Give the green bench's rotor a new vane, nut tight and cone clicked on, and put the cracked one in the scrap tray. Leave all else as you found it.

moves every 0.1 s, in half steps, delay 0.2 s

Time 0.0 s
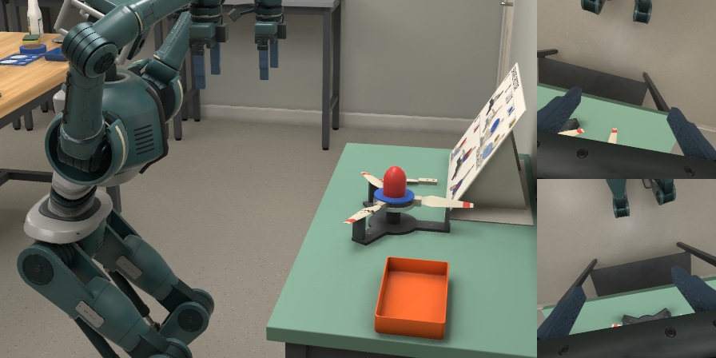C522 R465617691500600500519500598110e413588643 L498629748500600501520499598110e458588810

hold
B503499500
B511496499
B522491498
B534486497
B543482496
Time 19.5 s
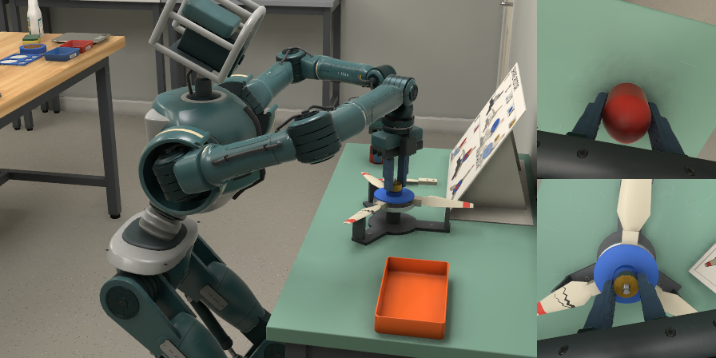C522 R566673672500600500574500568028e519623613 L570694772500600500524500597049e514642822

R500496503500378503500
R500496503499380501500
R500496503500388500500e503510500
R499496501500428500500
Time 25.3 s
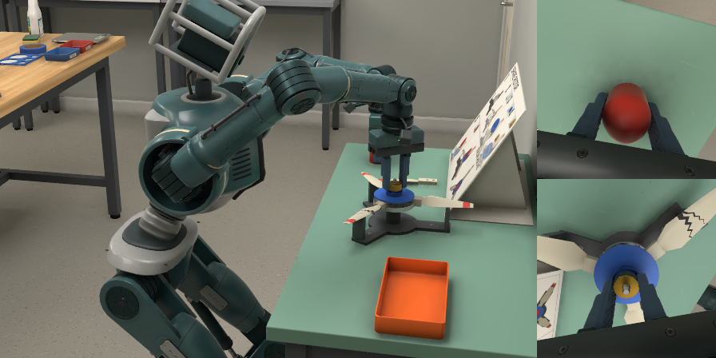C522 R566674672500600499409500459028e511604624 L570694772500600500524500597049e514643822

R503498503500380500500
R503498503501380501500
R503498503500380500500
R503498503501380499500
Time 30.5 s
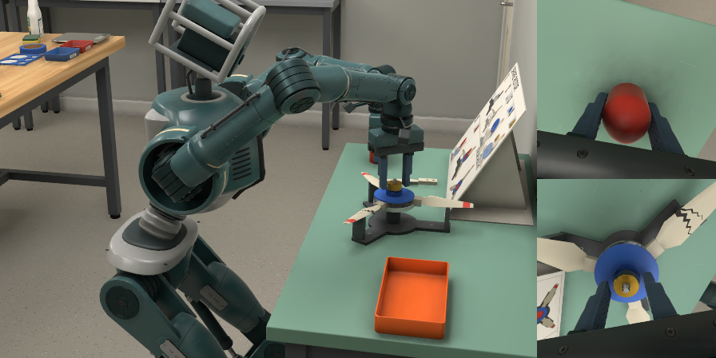C522 R566673672501600499401501483042e510602624 L570694772500600500524500597049e514642822

R500500500500594500500
R501500501500546500500
hold
hold
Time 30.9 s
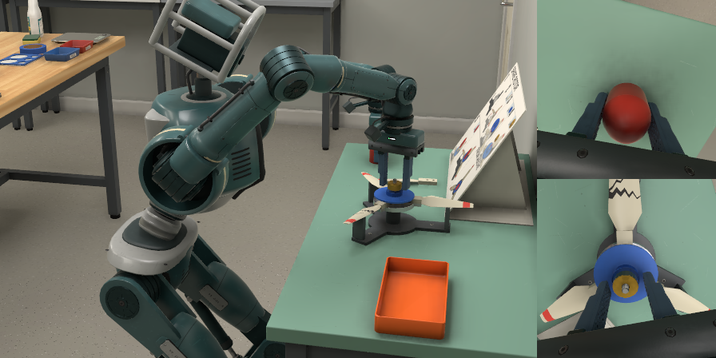C522 R566673672500600499416501555042e507598630 L570694772500600500524500597049e514642822

hold
R500502500500500500460
R500502500500500500460
R500500500500500500464
hold
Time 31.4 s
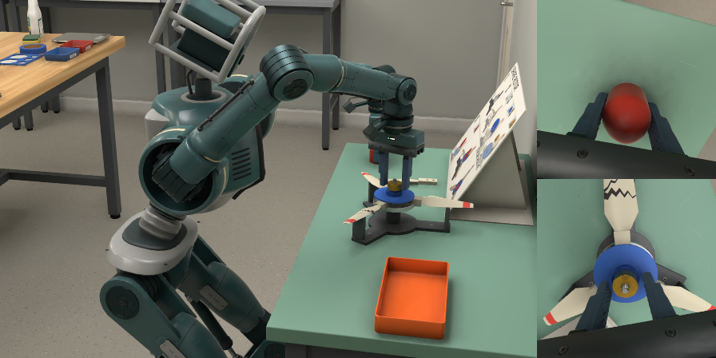C522 R566673672500600499417500556036e507597631 L570694772500600500524500597049e514642822

hold
hold
R499500501500472500500
R499498501500426500500
R499498501499392501500
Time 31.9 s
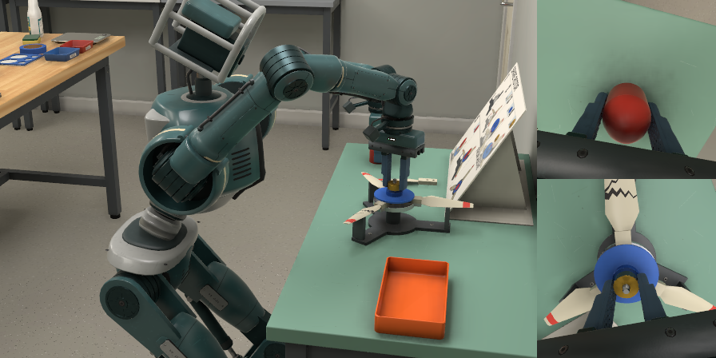C522 R566673672500600499417501556028e507597630 L570694772500600500524500597049e514642822

R500498503499380501500
R500498503500378500500e514524474
R501498501501380501500
R501498501500380500500
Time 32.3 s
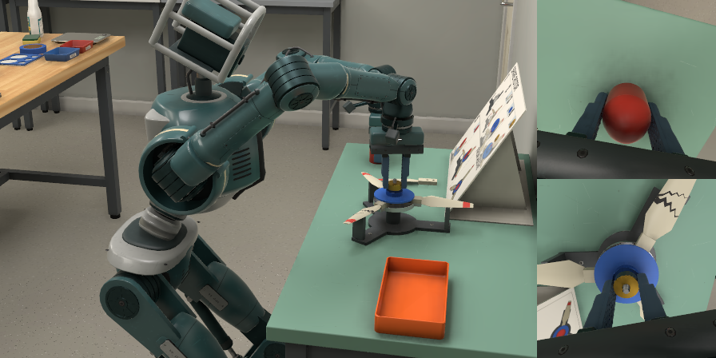C522 R566673672500600499400500491028e510602625 L570694772500600500524500597049e514642822

R501498501501380499500
R501498501500380500500
R503498503500380500500
R503498503501380501500e510524488
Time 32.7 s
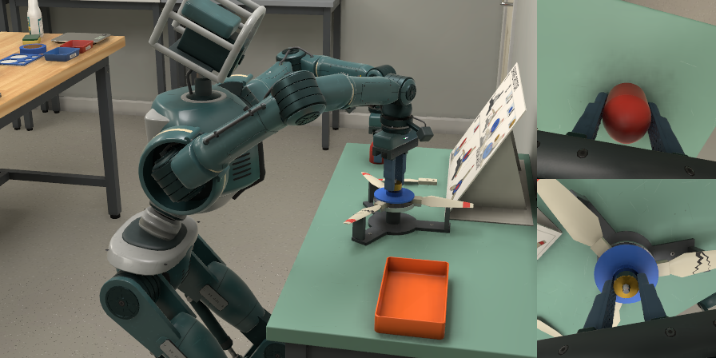C522 R566673672501600499445500417028e513608620 L570694772500600500524500597049e514642822

R503498503501380501500
R503496503501380499500
R503496503501378499500
R504496504501378499500
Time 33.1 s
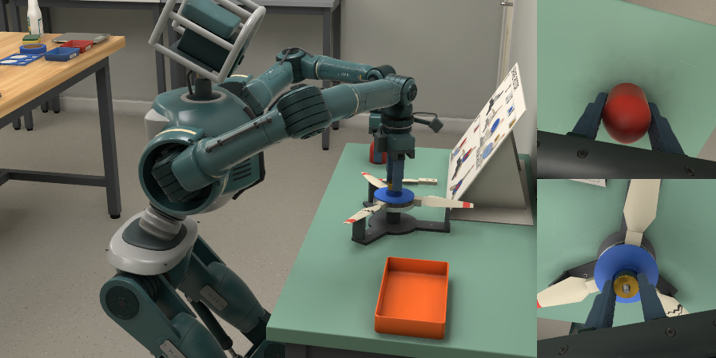C522 R565673672500600500530500405028e515613616 L570694772500600500524500597049e514642822

R504496504501380499500e509520495
R503496506500380500500
R501496504501380501500
R501496504501380501500
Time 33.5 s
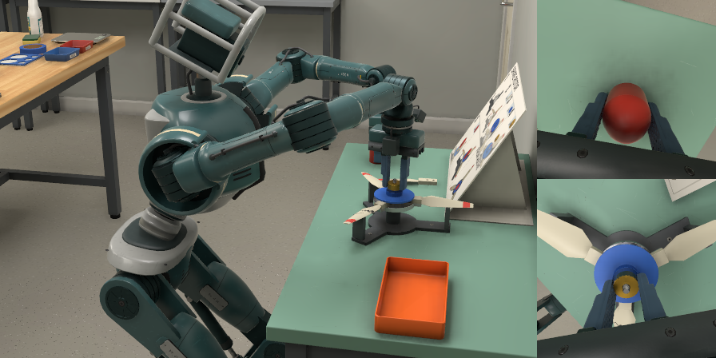C522 R566673672500600500593500464028e517619614 L570694772500600500524500597049e514642822

R501496504503378500500
R501496504501380501500e506512500
R501496504501380501500
R501496504500380500500
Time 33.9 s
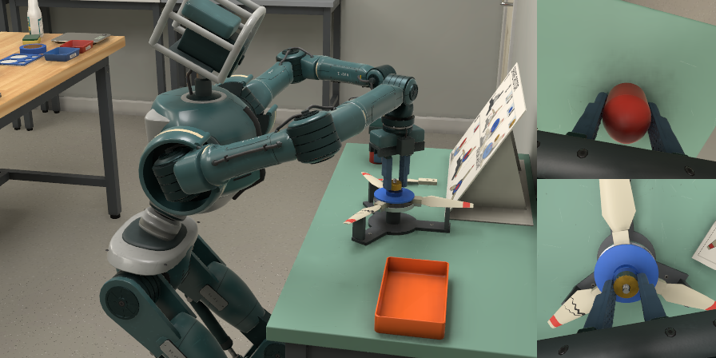C522 R566673672500600500587500550028e519624613 L570694772500600500524500597049e514642822

R500496503500380500500
R500496503500378500500
R500498503499378501500
R500500500499406501500
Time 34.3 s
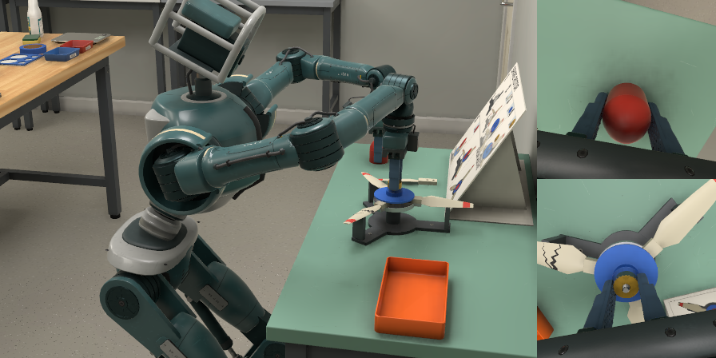C522 R566673672500600500527500596028e521627613 L570694772500600500524500597049e514642822

R500500500500454500500
hold
hold
R500476500
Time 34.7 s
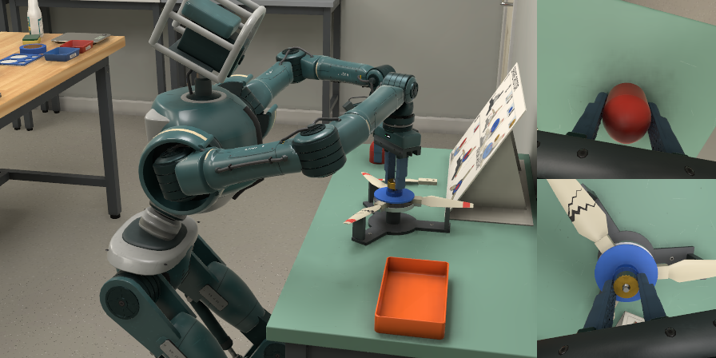C522 R566672672500600499454500589028e522630613 L570694772500600500524500597049e514642822

R500452497500506500500
R501454480500520500500e487470495
R503476459499536501500
R507508437500560500500
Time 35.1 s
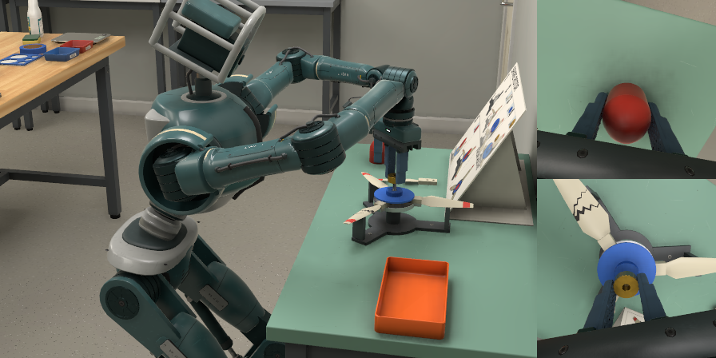C522 R566667672500600500454500589028e521628614 L570694772500600500524500597049e514642822

R506534424500578500500
R504550425501586501500
R504558436500588500500
R503566445500590500500
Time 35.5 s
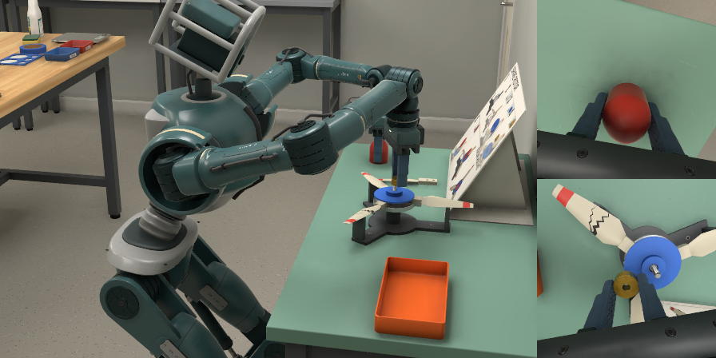C522 R567668660500600500494500600028e517627605 L570694772500600500524500597049e514642822

R503576453500588500500e481520465
R503580465500578500500e490526474
R502576479500564500500e495526483
R502560490500538500500e500522492
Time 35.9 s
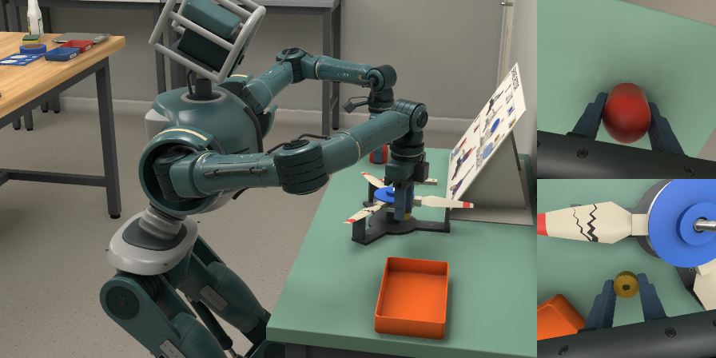C522 R567680649500600500550500587028e512632596 L570694772500600500524500597049e514642822

R500538497500516500500
R499518501
R500506500
hold
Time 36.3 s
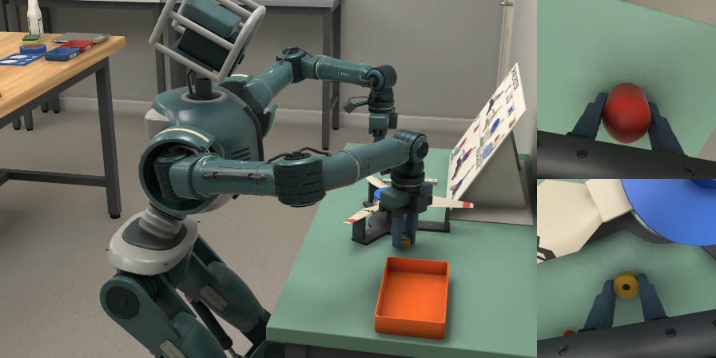C522 R568695645500600501579500561028e512637594 L570694772500600500524500597049e514642822

hold
R500504500499500501510
R500502500499500501515
hold
hold
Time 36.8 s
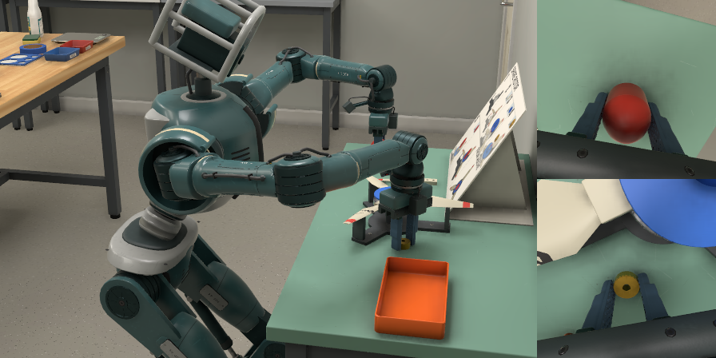C522 R568695645499600500580501560035e512637594 L570694772500600500524500597049e514642822

R501498501
R501492501
R500466503500512500500
R500434508500532500511
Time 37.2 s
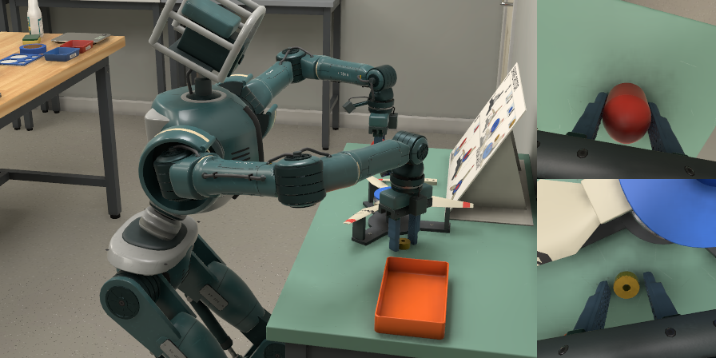C522 R568695645499600500580501561043e512637594 L570694772500600500524500597049e514642822

R501414524500560500500
R499410540500582500500
R497420555500592500500
R497432568500596500500e509446551
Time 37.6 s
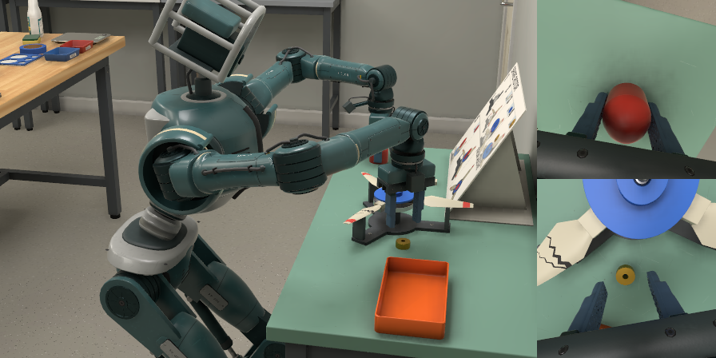C522 R568681648500600500595500532054e512631596 L570694772500600500524500597049e514642822

R496452581500596500500
R495470586500592500500
R497504573500576500500
R498534554500558500500
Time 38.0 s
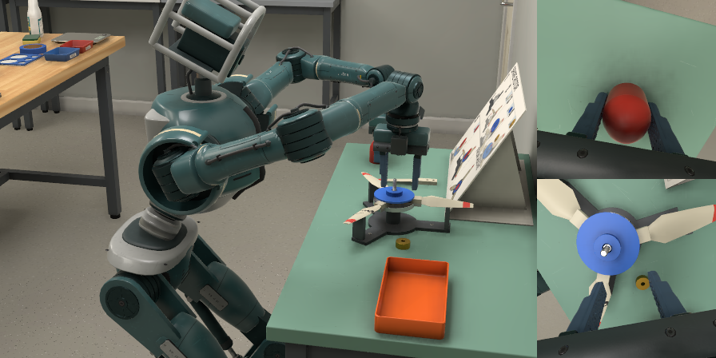C522 R567668661500600500596500472054e514620606 L570694772500600500524500597049e514642822

R499548528500536500500
R500544508500516500500
R500526500
hold
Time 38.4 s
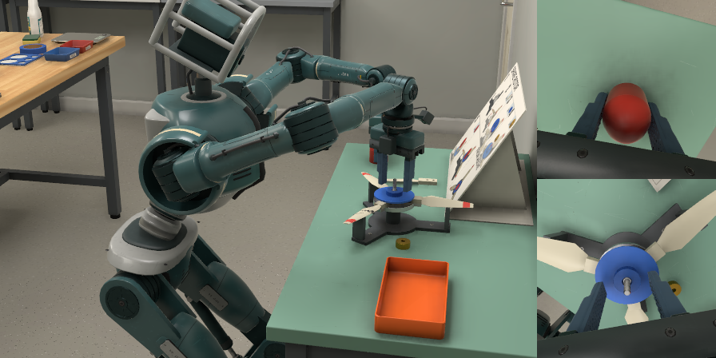C522 R566673673500600500574500433054e518619614 L570694772500600500524500597049e514642822

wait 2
R500502500
R500504497500500500460
R500504497500500500460
R499502499500500500460
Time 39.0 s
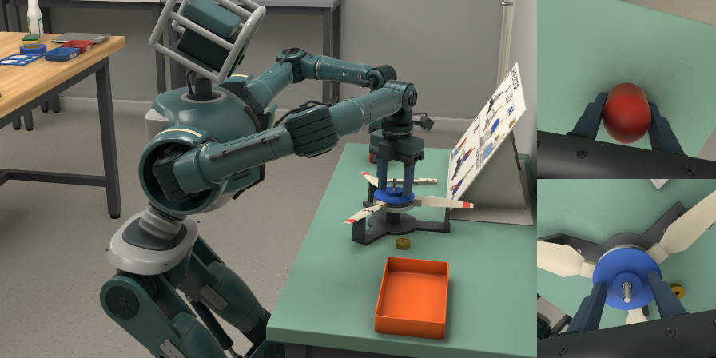C522 R566676673500600500573500432054e518621614 L570694772500600500524500597049e514642822

R500500500500500500460
R501500501500500500463
hold
R500496500
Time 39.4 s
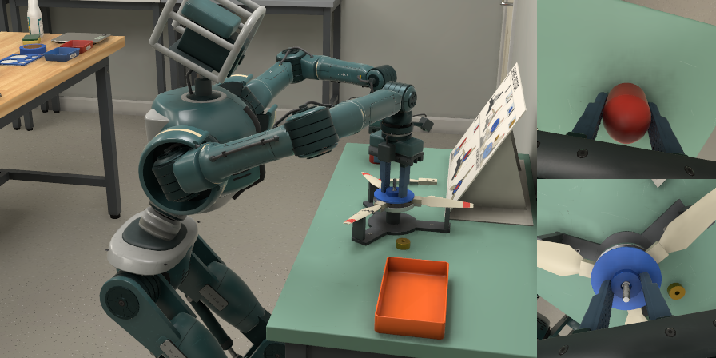C522 R565677672500600500573500432035e518621613 L570694772500600500524500597049e514642822

R500470500
R500442500
R496424501e484464509
R484420501e479460506
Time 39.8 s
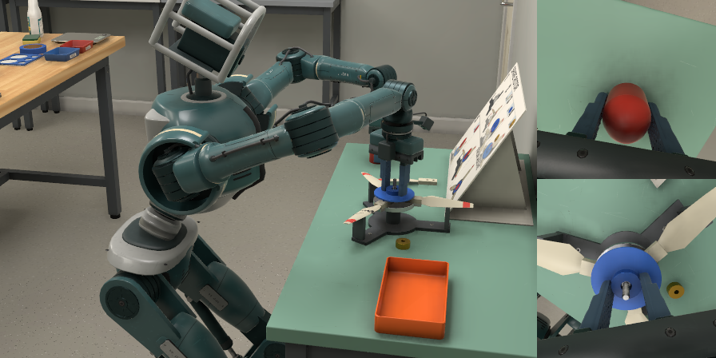C522 R566675672500600500573500432035e518620613 L570694772500600500524500597049e514642822

R458428498
R434446496
R418484494
R417526495
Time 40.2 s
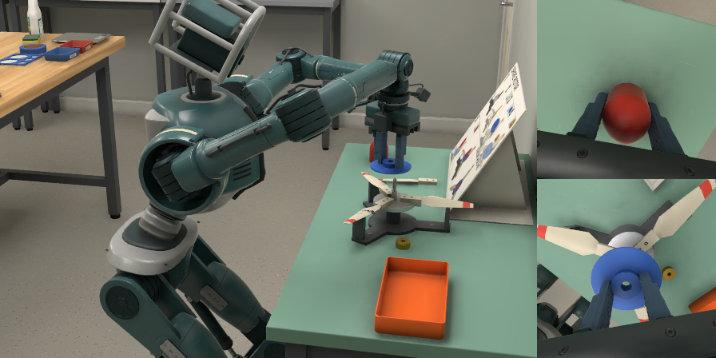C522 R561658672500600500573500432035e513612614 L570694772500600500524500597049e514642822

R428564496
R443588498
R460604499e504528475
R475606499e510530485
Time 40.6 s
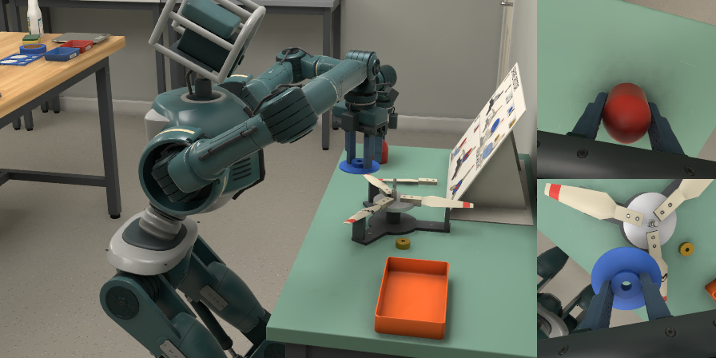C522 R544662671501600500573500432035e507611605 L570694772500600500524500597049e514642822

R486602499e516534491
R493592501
R499570501
R500544500
